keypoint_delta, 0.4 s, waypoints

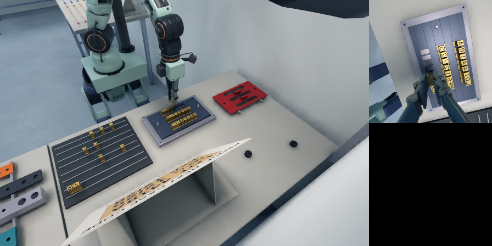R -45 530 588, 0 100 -1, 54 -1 -84, 13. Base. Camera 618, 1 76 65, 100 -1 0

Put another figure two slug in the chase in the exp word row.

R509505505501500498496501505 B500501500
